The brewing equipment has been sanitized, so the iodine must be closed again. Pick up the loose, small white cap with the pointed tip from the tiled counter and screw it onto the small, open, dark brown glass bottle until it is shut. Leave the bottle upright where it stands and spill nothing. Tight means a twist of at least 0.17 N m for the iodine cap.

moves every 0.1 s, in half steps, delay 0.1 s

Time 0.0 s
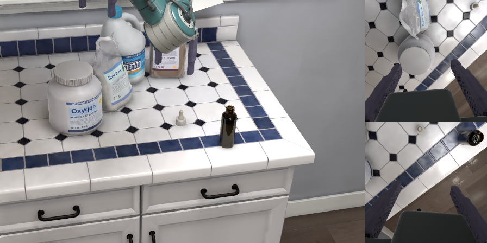C534 R506681574500600500587500450080e503627519 L456659603500600500587500450080e407619621

hold
R500506500 L500504500
R500518500e500518500 L500518500e500518500
R500534500e500536500 L500536500e500536500
R500548500e500548500 L500550500e500548500
R500556500e498548500 L500556500e498550500
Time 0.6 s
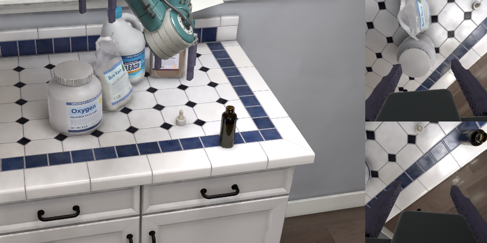C534 R506686574500600500587500450080e502630519 L456664603500600500587500450080e407623621

R500554500e498546500 L500554500e498548500
R500546500e498544500 L500546500e498546500
R500542500e500542500 L500540500e500542500
R500542500e500542500 L500542500e500542500
R500534500e502540500 L500534500e502540500
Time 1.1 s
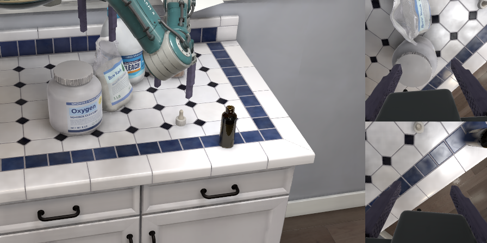C534 R506698574500600500587500450080e502642519 L456677603500600500587500450080e407635621

R500520500e504532501 L500520500e504530501
hold
hold
hold
hold
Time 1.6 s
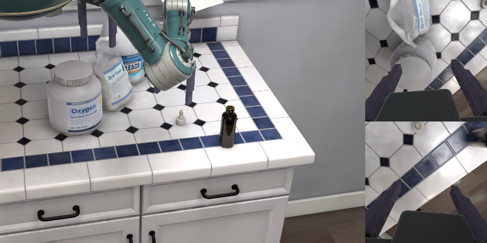C534 R506702574500600500587500450080e503648519 L456681603500600500587500450080e407640621

R506508519500484500474
R511518542500468500500
R516526565500458500500
R517534573500458500500
R518544575500458500500
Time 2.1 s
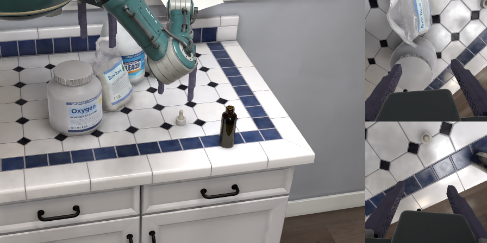C534 R508706583500600500596500470064e504649526 L456681603500600500587500450080e407640621

R517550569500458500500
R515556558502460498500
R512558548502458498500
R508552531502458500500
R506540519502462500500
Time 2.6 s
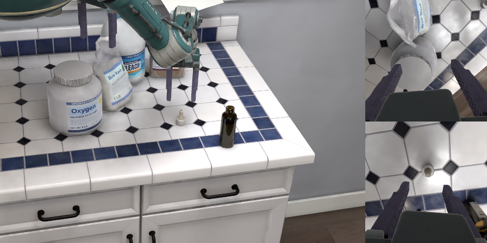C534 R512720598500600499600500507054e503649544 L456681603500600500587500450080e407640621

R503522508502476498500
hold
R500502500
hold
R500504500
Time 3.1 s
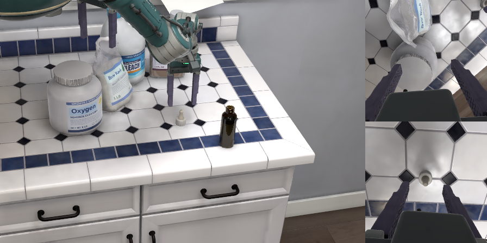C534 R512724600500600500598500522054e502649547 L456681603500600500587500450080e407640621

R500516500
R498530498
R499544496
R501548496
R500544500
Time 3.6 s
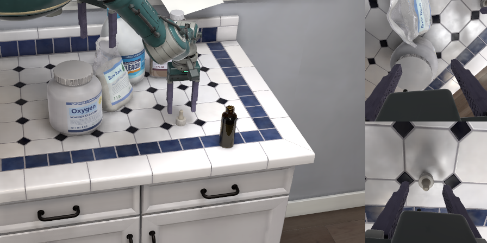C534 R512731599500600500598500521054e500650549 L456681603500600500587500450080e407640621

R500536500500500500500
R500526502
R500518502
hold
hold
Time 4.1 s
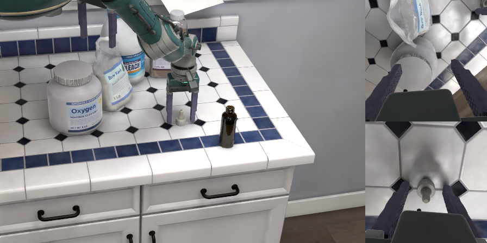C534 R512738599500600500598500521054e496650554 L456681603500600500587500450080e407640621

hold
R500500498500500500460
R500500498500500500460
R500500500500500500460
R500500500500500500460
R500500502500500500461
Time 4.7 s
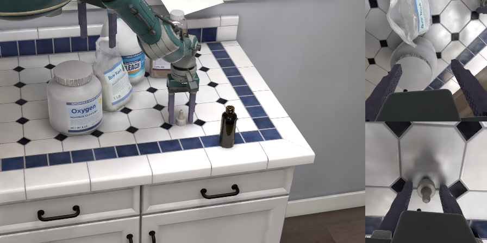C534 R512738599500600500598500521034e496650554 L456681603500600500587500450080e407640621

hold
hold
hold
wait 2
R502474498500492500500
R507444495500482500500
